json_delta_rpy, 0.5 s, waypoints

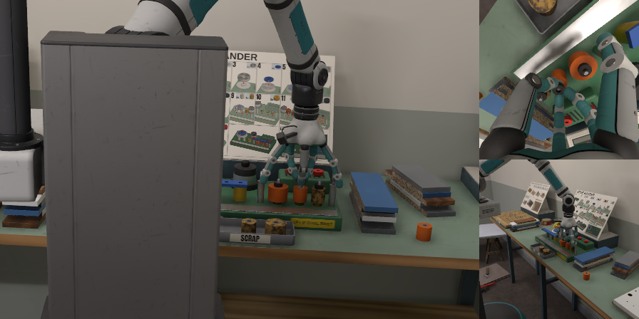R 467 -386 70, 0 0 -100, 99 -13 0, 17, tips 0 -16 146, 89 -29 145, 9 13 146, -10 15 146, -89 -29 145. Base. Camera -1178 -19 646, 94 -12 -31, -11 -99 5

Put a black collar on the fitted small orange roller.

{"arm": {"position": {"x": 0.6, "y": 0.3, "z": -12.3}, "rotation": {"roll": 0.3, "pitch": -0.3, "yaw": 0.5}, "grip": 0.02, "thumb": {"thumb_x": 0.0, "thumb_y": 6.8, "thumb_z": -3.5}, "index": {"index_x": 1.4, "index_y": -0.5, "index_z": -0.3}, "middle": {"middle_x": -4.3, "middle_y": -5.7, "middle_z": -3.6}, "ring": {"ring_x": 4.5, "ring_y": -6.8, "ring_z": -3.9}, "little": {"little_x": -1.3, "little_y": -0.3, "little_z": -0.3}}, "base": {"forward": -0.1, "left": 0.5, "turn_left": 0.0}}
